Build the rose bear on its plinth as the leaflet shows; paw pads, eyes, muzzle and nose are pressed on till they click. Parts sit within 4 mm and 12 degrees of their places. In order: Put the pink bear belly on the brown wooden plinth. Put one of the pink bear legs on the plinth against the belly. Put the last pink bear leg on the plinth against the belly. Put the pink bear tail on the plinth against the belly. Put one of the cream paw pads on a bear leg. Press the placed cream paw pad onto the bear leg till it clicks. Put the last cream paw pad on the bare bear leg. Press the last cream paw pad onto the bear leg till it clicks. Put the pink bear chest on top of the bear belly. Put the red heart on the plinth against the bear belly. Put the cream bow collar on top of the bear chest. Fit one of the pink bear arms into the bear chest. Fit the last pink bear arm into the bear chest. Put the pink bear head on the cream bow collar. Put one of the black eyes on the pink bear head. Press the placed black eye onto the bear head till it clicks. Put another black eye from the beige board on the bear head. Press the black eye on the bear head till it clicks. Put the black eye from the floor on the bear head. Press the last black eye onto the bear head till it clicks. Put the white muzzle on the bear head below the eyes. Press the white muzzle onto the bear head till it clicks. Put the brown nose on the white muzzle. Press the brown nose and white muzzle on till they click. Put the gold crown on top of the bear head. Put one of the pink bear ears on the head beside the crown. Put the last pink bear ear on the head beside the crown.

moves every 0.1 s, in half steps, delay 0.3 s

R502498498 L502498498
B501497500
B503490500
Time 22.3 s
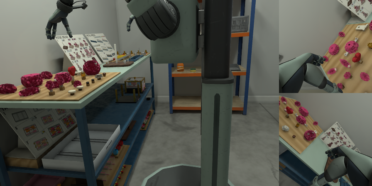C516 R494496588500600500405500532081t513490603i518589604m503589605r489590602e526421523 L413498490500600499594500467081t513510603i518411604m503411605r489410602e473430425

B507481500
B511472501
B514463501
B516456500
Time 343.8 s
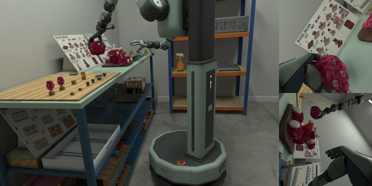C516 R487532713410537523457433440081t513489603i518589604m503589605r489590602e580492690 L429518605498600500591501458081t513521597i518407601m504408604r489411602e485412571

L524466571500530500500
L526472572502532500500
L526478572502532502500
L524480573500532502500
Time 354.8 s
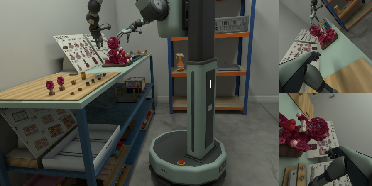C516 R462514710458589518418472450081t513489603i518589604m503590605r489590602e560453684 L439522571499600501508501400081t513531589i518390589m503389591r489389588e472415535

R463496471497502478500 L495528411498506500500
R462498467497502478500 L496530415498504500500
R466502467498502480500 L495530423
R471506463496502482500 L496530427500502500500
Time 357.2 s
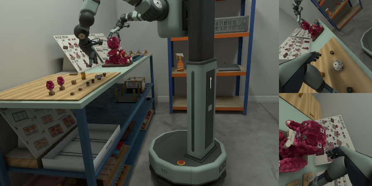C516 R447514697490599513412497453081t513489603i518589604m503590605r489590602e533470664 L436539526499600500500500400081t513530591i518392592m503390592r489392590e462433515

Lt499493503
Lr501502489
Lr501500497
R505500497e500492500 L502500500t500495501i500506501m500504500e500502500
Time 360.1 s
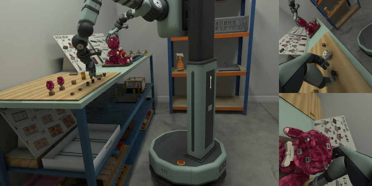C516 R445516686491598519410500457081t513489603i517590604m503590605r489590602e537452664 L435550515499600500500500400030t512482604i520439605m505440605r491466555e460445507

Ri503496501 L502512502t500496500
L504516499t500499500i500501500m500501500
L503516497500498500500t500498500i500501500m500501500
L504512499t501494499i500503499m500503499r500500499
Ri502497501 L504508499t500499500i500501500m500501500r501500500
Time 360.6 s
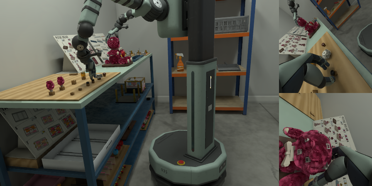C516 R445516686491598519410500457081t513489603i518589604m503590605r489590602e537452664 L435551515499600500500500400028t512481604i520441605m505441605r491466555e460446506

Ri501496501 Lt500501500
Ri501495502 Li500499501m500499501
Ri501494502
Ri501493502
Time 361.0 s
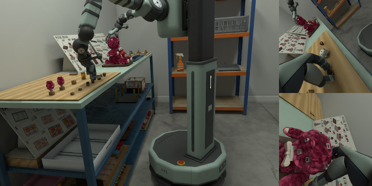C516 R445516686491598519410500457081t513489603i518588604m503590605r489590602e537452664 L435555515500600500501500400021t513477604i520443605m505443604r491466555e459448505

Lt500499500i500502500m500502500
Lt500496501i500506500m500505500
Ri502494501 L502496500m500505500
Lt500496500i500506500m500505500
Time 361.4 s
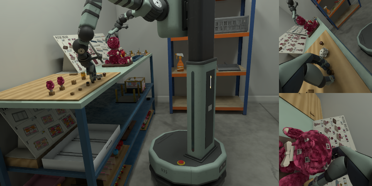C516 R445516686491598519410500457081t513489603i517586605m503590605r489590602e537452664 L435555514500600500501500400025t513479604i520442606m505442605r492466555e459448505

Ri502494502 L502498500t500494500i500506500m500505500
Ri502493502 Lt500494500i500506500m500505500
Lt500495500i500506500m500505500
Ri502494501 Lt500500499i500501499m500506499
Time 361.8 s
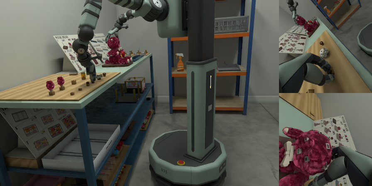C516 R444516686491598519410500457081t513489603i517583605m503590605r489590602e537452664 L435555514500600500501500400016t513476605i520447606m505447605r492466555e459448505

Lm500506500
Lt501491498i499506498m500502499
Lt501485496i499508498m500502498r499500498
Ri502496501 Lt501485496
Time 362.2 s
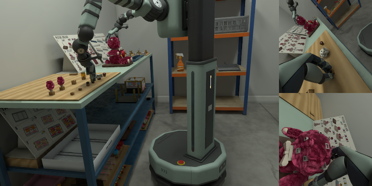C516 R445516686491598519410499457081t513489603i517581606m503590605r489590602e537452664 L435555515500600500501500400009t512473605i521451606m505452606r492466555e459448505

Li498508498m500503498r500500497
Lt502488497m500504498
Ri502497501 Li497508497r500500498
Lr500500498
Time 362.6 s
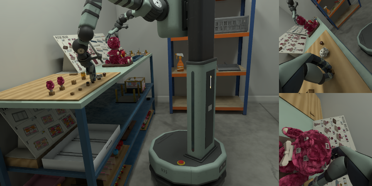C516 R445516686491598519410499457081t513489603i517581606m503590605r489590602e537452664 L435555514500600500501500400007t512471605i521452606m505452605r491466554e459448505

Ri502497500
Ri502497500 Lt503488496r500500498
hold
Ri502496501 Lr500499498
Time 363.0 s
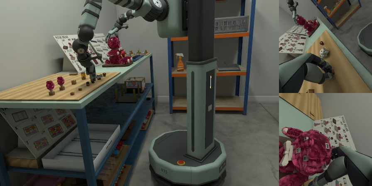C516 R445516686491598519410499457081t513489603i517582606m503590605r489590602e537452664 L435555515500600500501500400007t512471605i520452606m505452605r492466551e459448505

L502490502
L502480502
Ri502495501 L504468501r500499498
L503460503
